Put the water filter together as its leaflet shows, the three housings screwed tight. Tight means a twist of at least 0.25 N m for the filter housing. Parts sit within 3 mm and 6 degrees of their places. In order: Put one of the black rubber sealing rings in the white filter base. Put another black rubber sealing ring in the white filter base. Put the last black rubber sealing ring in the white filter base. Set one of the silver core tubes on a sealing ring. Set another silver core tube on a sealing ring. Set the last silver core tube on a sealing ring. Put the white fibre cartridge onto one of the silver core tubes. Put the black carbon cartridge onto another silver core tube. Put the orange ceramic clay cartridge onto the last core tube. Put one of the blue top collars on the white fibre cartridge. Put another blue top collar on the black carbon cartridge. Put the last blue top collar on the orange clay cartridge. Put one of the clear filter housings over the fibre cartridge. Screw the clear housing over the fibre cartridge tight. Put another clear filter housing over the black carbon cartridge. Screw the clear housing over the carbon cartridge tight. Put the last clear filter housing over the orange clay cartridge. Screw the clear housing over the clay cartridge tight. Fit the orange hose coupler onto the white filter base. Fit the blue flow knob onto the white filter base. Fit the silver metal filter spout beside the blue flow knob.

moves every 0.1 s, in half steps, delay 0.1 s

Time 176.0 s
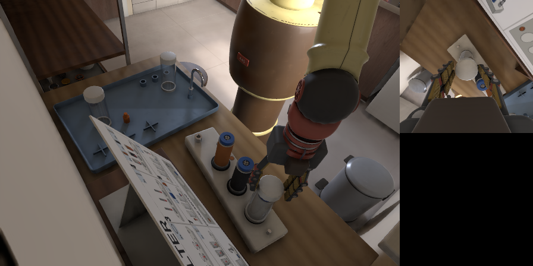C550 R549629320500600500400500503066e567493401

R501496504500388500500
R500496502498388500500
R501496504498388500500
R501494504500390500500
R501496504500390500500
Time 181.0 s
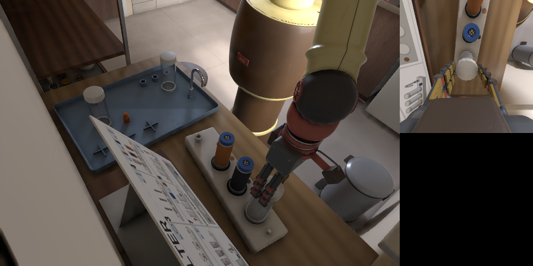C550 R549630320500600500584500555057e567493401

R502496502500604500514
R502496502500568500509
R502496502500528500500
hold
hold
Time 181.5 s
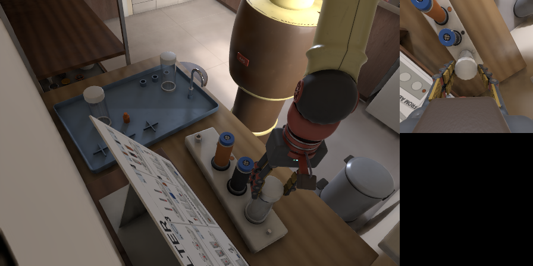C550 R549630320500600499600500498065e567493401

R499496506
R499496506500492500500
R499496504500458500500
R501496504500420500500
R501496504500398500500
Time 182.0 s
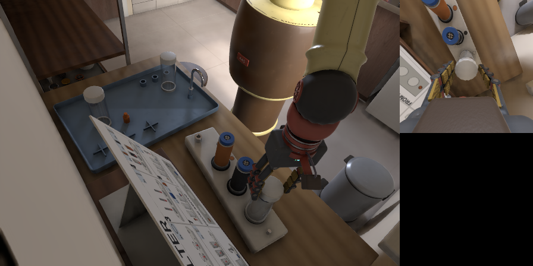C550 R549630320500600500599500516066e567493401

R503496504498392500500
R501496504498392500500
R501496504500396500500
R500496502500418500500
R500496502500444500478
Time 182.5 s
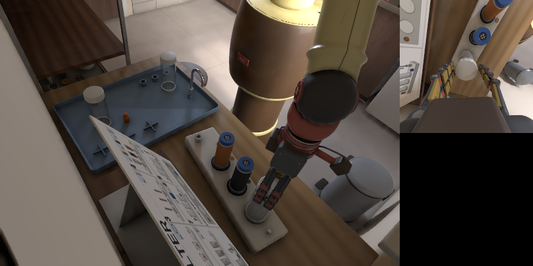C550 R549630320500600500547500588066e567493401

R501496504500472500500
hold
hold
hold
hold
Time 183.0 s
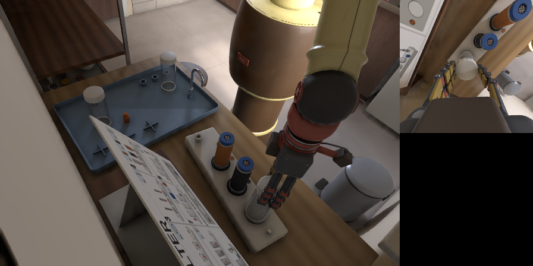C550 R549630320500600500530500595058e567493401

hold
hold
R500496502500508500500
R500496502500546500500
R500496502500588500500
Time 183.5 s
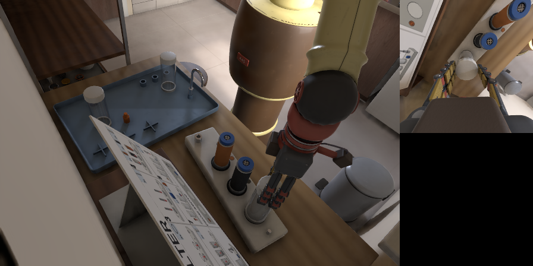C550 R549630320500600500534500594057e567493401

R500496502500614500500
R501496504500616500500
R501496504500606500500
R501496504500588500500
R501496504500552500500
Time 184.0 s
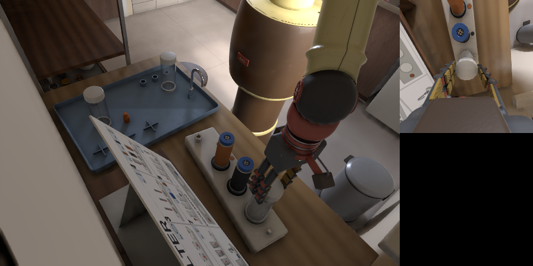C550 R549630320500600500596500529057e567493401

R501496504500522500500
R501496504500512500500
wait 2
R501496504500508500514
R501496504500508500509
hold
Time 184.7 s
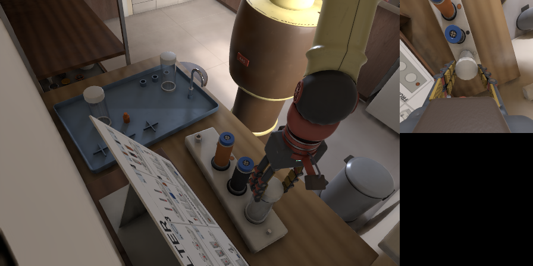C550 R549630320500600499599500517057e567493401

hold
hold
hold
R501488504
R501476504
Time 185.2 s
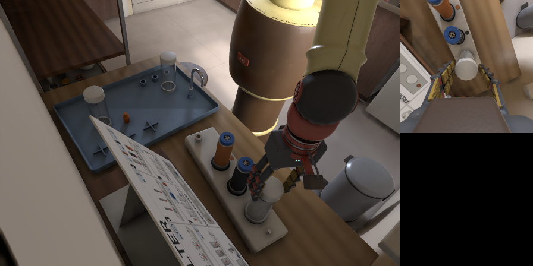C550 R549630320500600500599500514066e567493401

R495458507
R488440512
R471430523500498500500
R449428536500494500500
R429442551502486500500
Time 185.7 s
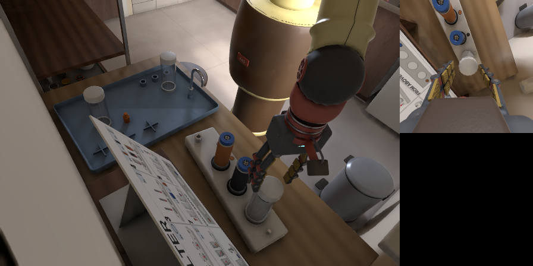C550 R546619322500600499599500514066e566486406

R414458559500476500500
R414478561502468500510
R421490554500464500500
R428498549500462500500
R432502548500462502500
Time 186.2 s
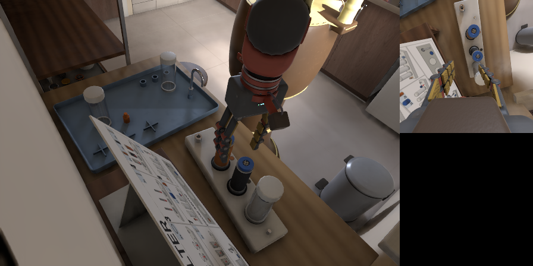C550 R526611335501600499594500535066e557479415

R434506548502462502500
R434508548502462502500
R432510547500462500500
R434510546500462500500
R434510548500462500500
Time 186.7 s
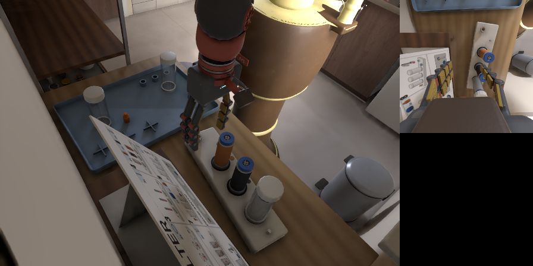C550 R509613346501600500577500564076e549479420

R434510548500462502500
R434510548500462502500
R434510546500462502500
R434510546500462500500
R434512546500462500500
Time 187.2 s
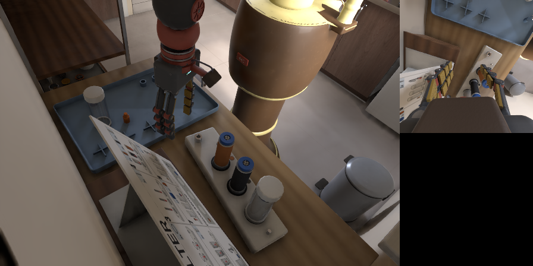C550 R492617358501600500551500586076e540480424

R432510548498462502500
R434510548498462502500
R434510548500462500500
R434510546500462500500
R434510546500462502500
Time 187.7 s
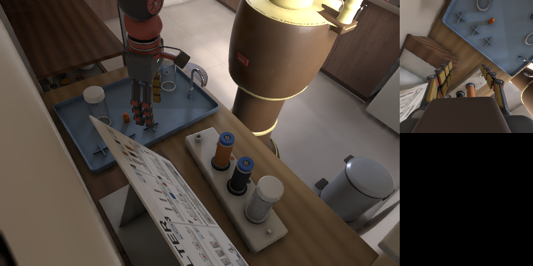C550 R475620369501600500520500598076e530483429

R434510546500462502500
R434512548500462502500
R434510548500462502500
R432510548500462502500
R430510549500462500500
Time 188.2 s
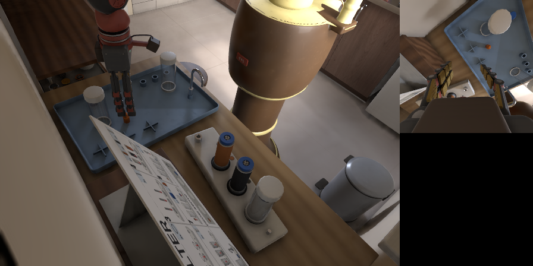C550 R458624380500600500486500599076e521488433

R423512552498464500500
R416516559498466502500
R416516561500474502500
R423512554500482502500
R441508541500490502500
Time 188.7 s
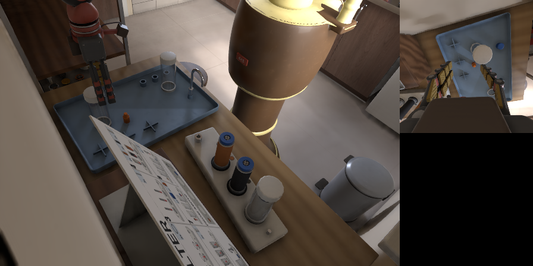C550 R438628394501600500457500590076e509495439

R462504528
R482502517
hold
hold
hold
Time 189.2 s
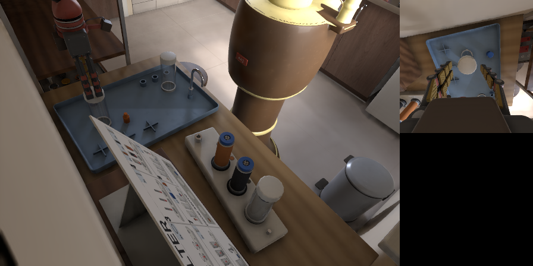C550 R428630400500600500453500588076e504499442

hold
hold
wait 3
R504496501
hold
hold
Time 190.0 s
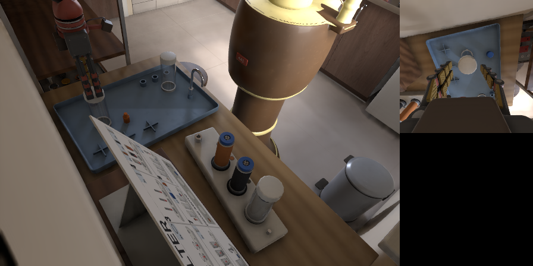C550 R429630400500600500453500588076e504499442

hold
R501500506
R501506508
R503518510
R503526506
R503530504
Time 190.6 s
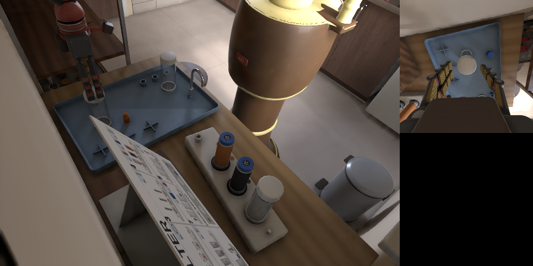C550 R429633401500600500453500588076e504500442

R500530502
R502524502
R502516502
R502506502
hold
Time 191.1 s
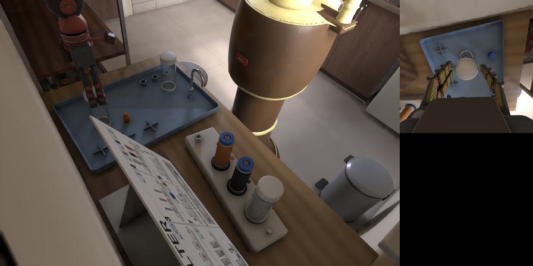C550 R429640401500600500453500588076e502505441

hold
R502496502498500500469
hold
R502496502500500500500
hold
R500496502
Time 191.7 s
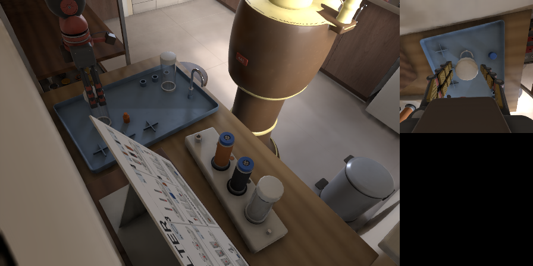C550 R429640401500600500453500588076e502505442

hold
hold
hold
hold
hold
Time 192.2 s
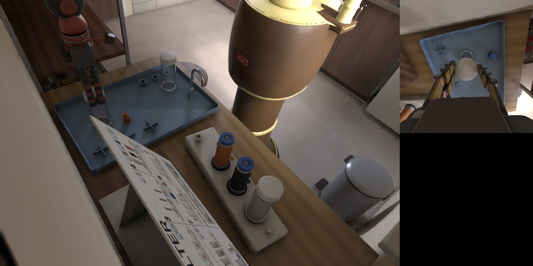C550 R428640401500600500453500588058e502505442

hold
hold
R502482502
R504464501
R506430499
R514406496
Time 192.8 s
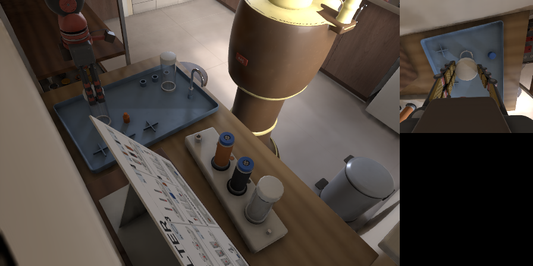C550 R429637401500600500453500588057e502503442

R525388488
R538390482
R551394474
R560402467
R571412461
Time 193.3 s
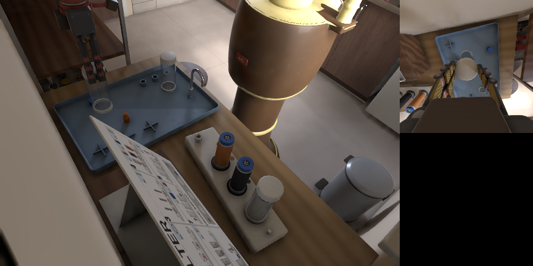C550 R436612397499600500453500588057e513486444

R581422458
R586430453
R592438452
R594446450
R598454449
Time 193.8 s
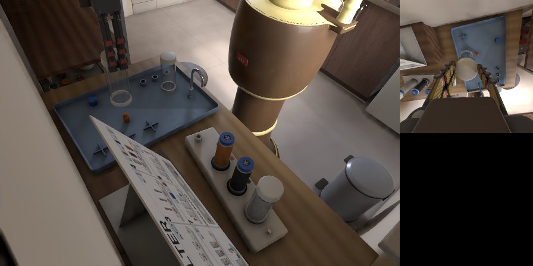C550 R455594386499600500453499588057e529472443

R600462449
R600470449
R601478446
R603484446
R603492446
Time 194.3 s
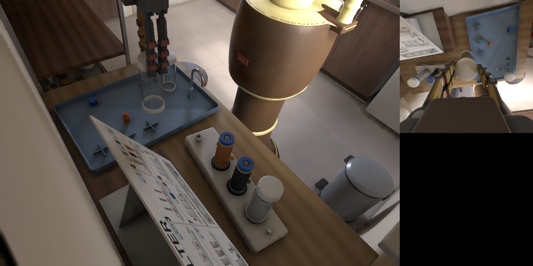C550 R480586372499600500453499588057e543465441

R603496446
R603504446
R601508446500500498500
R601514446
R601518446
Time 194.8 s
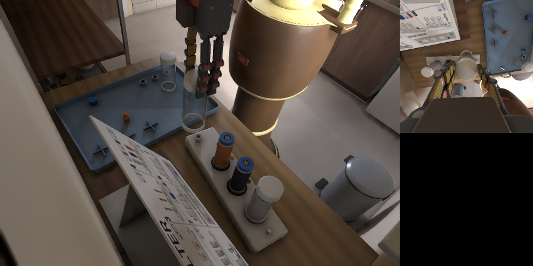C550 R506586357499600501453499588057e554463435

R600524449
R596526451
R587526457
R571522463
R551516476
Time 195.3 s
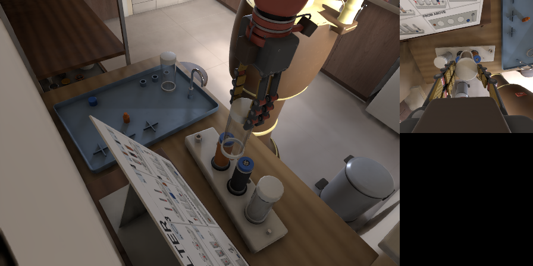C550 R531593344500600501453499588057e563467427

R530508487
R514502496
hold
hold
hold
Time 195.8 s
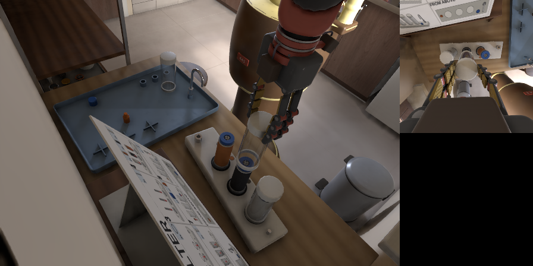C550 R538596340500600500453500588057e565468424

hold
R501498504
R501502504500496500500
R501508504500482500500
R500510502500460500500
R500512502500428500500
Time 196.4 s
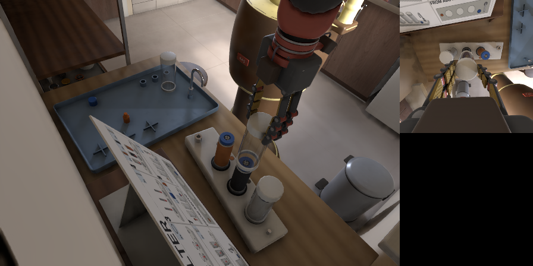C550 R538598340500600500449500586057e565469423

R503512504498402500500
R503518504498386500500
R503522504498380500500
R501530504500380500500
R501534504500380500500
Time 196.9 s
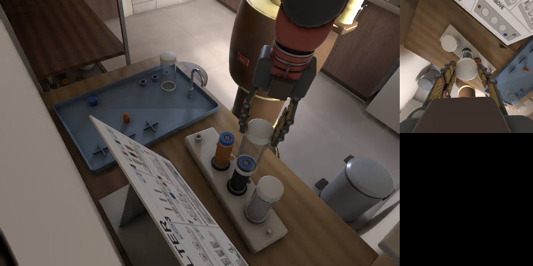C550 R539603340500600500402500519057e565471421

R501538504500380500500
R503540504498378500500
R501540504498378500500
R501540506498380500500
R501538504500380500500
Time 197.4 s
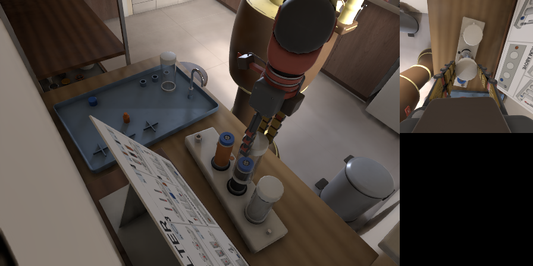C550 R539614340500600500435500424057e564476417

R501534504500378500500
R501530504498378500500
R501526506498380498500
R501520506500382500500
R498514502500386500500
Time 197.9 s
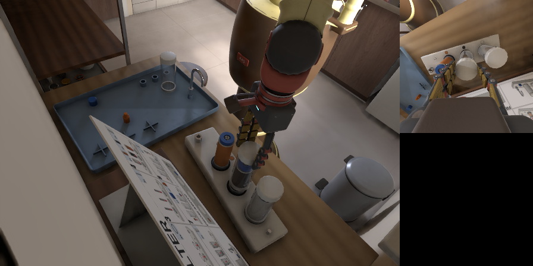C550 R539623340500600500535500406057e562481414

R500512502500410500500
R501508504498438498500
R501506504498468500500
R501504504
R501506504
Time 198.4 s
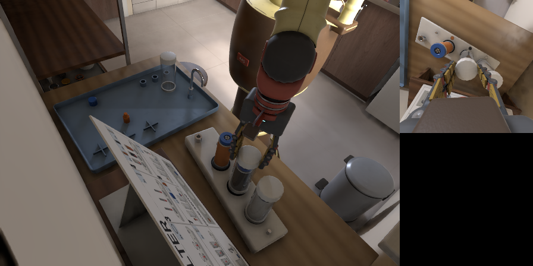C550 R539627340500600499587500450057e562483412

R501506504
Re493508481
hold
hold
hold
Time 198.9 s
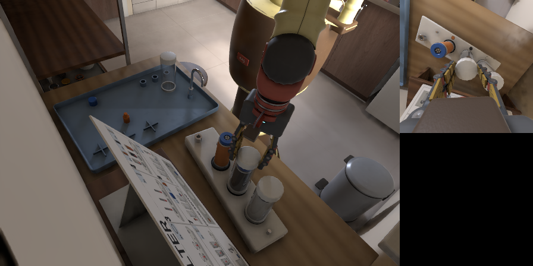C550 R538628340499600500587500451057e562484411

R502504502500544498500
R502504502500588498500
R502504502500610498500
R502504502500612498500
R502504502500614498500
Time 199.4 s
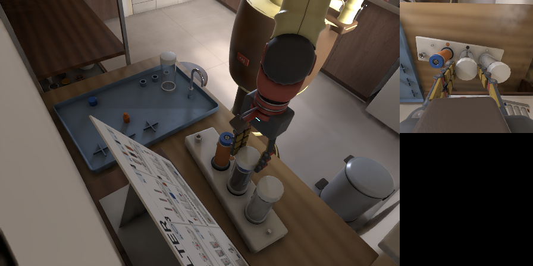C550 R538628340499600500555500416057e562484411

R502504502500614498500
R502504502500612498500
R502504502500612500500
R502504502500614500500
R500504502500614498500
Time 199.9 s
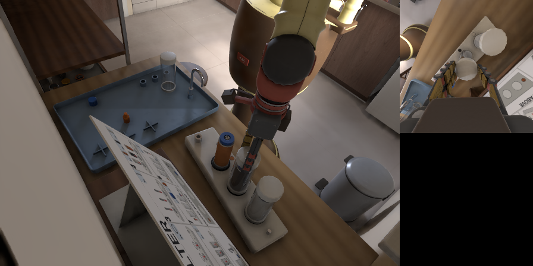C550 R538628340500600500462500408057e561484411

R500504502500614498500
R502504502500614500500
R502504502500614500500
R502504502500612500500
R502504502500612500500
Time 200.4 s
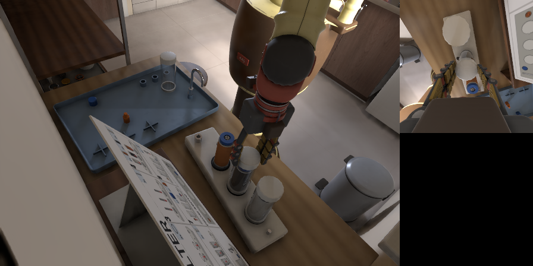C550 R538628340500600500402500481057e561484411

R502504502500614500500
R500504502500614500500
R500504502500614500500
R502504502500612500500
R502504502500612500500
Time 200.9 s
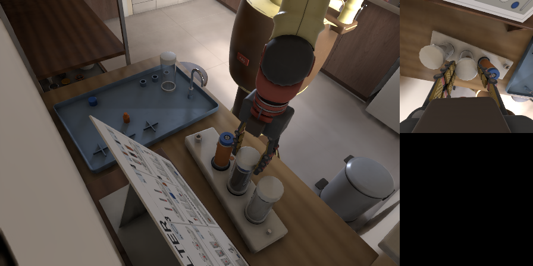C550 R538629340500600500429500571057e561484411

R502504502500614500500
R502504502500614500500
R502504502500614500500
R502504502500612500500
R502504502500612500500
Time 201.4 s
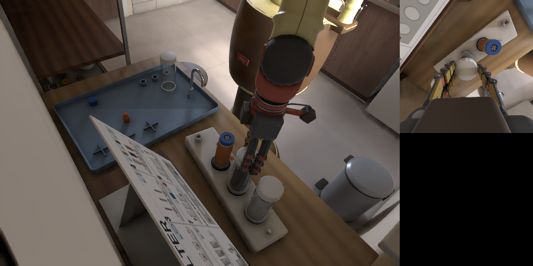C550 R538629340500600500519500598057e561484411

R502504502500614500500
R502504502500614500500
R502504502500614500500
R502504502500612500500
R502504502500606500500
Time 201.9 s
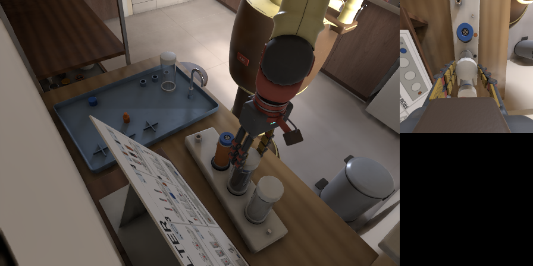C550 R538629340500600499592500539057e561484411

R502504502500570500500
R502504502500530500500
hold
hold
R502504502500500498514
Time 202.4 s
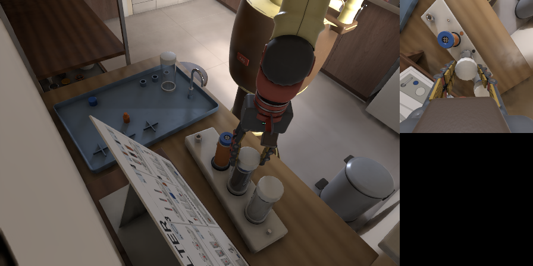C550 R538629340500600499600500490057e561484411

R502504502500500498509
hold
hold
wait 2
R499492506500494500500
R499488506500458500500
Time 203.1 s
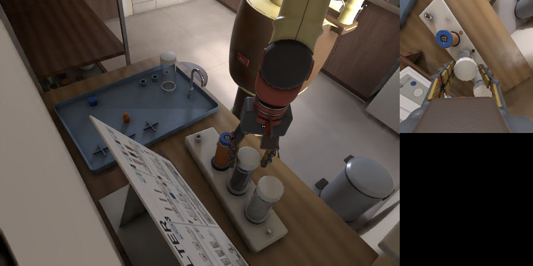C550 R539630339500600500600500490066e561485410

R501488504500416500500
R500490502500394500500
R500496502500388500500
R500496502498388500500
R501496504498388500500
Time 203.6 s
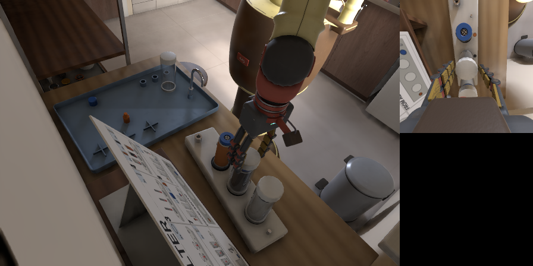C550 R538629340500600500584500554066e561484411

R501496506500390500500
R501496504500390500500
R500496502500388500500
R500496502500388500500
R501498504500388500500
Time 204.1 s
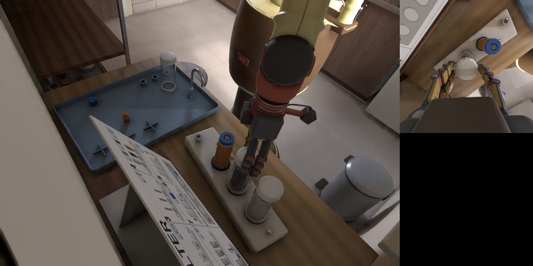C550 R538629340500600500501500600066e561484411

R501496504500390500500
R501496504500390500500
R500496502500388500500
R500496502500388500500
R500496502498388498500
